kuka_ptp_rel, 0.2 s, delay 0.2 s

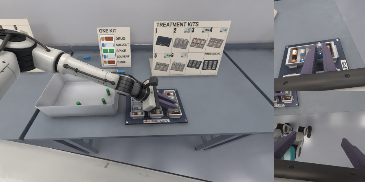R joints 147 72 -105 119 -54 116 -127, 290 -329 322, 0 0 -100, 0 -100 0, 128. L joints 89 27 -117 108 48 -9 34, 426 -110 53, 17 -81 -56, -98 -20 -1, 15. Torso joints 384. Base. Head 10 52. Camera 144 13 486, 60 11 -79, 17 -98 0

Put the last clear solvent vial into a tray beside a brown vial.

L: PTP_REL {A1 -0.22, A2 -0.07, A3 0.17, A4 -0.03, A5 -0.23, A6 -0.29, A7 -0.06}
L: GRIP(29.7)
